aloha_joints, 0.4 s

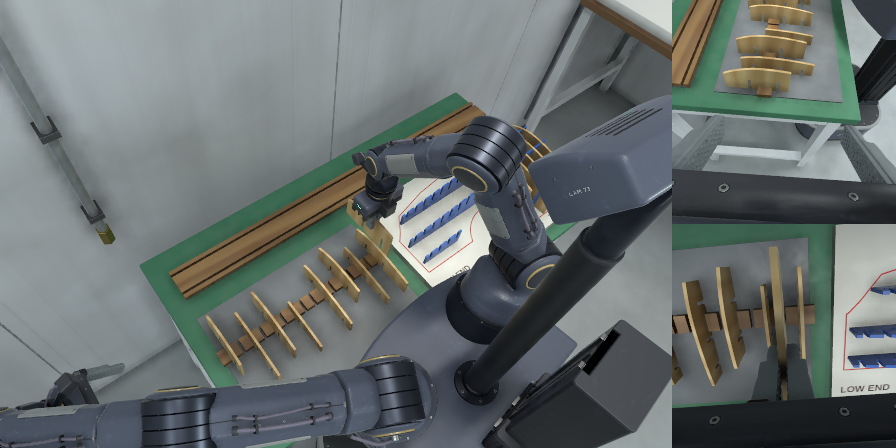R joints -63 47 -62 119 31 43 -8, 379 -120 173, 1 1 -100, -11 -99 -1, 5. L joints 54 49 8 48 10 109 -142, 395 511 211, -9 -76 -64, -99 11 0, 110. Torso joints 507. Base. Camera -22 465 1191, 37 -42 -83, -69 -72 5
[0.951, 0.852, 0.138, 0.838, 0.176, 1.903, -2.480, 1.00, -1.107, 0.812, -1.076, 2.073, 0.547, 0.745, -0.145, 0.05, 0.507, 0.000, 0.000, 0.000]

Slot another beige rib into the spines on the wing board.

[0.951, 0.852, 0.137, 0.838, 0.176, 1.903, -2.480, 1.00, -0.914, 0.686, -1.163, 2.133, 0.460, 0.692, -0.380, 0.00, 0.507, 0.000, 0.000, 0.000]
